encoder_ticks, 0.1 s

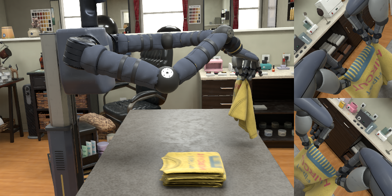R joints 70 8 -43 69 42 -76 19, 704 -8 314, 6 14 -99, 92 38 11, 0, tips 16 35 125, 22 49 125, 6 49 126, -12 47 121, -27 88 110. L joints 90 31 -85 71 83 -51 16, 709 107 296, 6 -14 -99, -88 46 -11, 3, tips 16 -34 126, 25 -51 126, 4 -53 127, -13 -48 122, -27 -49 109. Torso joints 751. Base. Camera 444 -1344 543, -12 97 -23, 99 11 -4
2844,2142,1561,2833,2527,1179,2265,0,16,35,125,22,49,125,6,49,126,-12,47,121,-27,88,110,3069,2402,1080,2859,2988,1469,2232,3,16,-34,126,25,-51,126,4,-53,127,-13,-48,122,-27,-49,109,751,0,0,2048

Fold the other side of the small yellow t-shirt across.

2842,2135,1557,2827,2516,1189,2271,0,18,65,113,19,33,118,5,40,121,-12,47,122,-27,89,110,3062,2407,1085,2855,2991,1478,2213,0,18,-65,113,19,-35,118,4,-43,121,-13,-48,122,-27,-49,109,751,0,0,2048
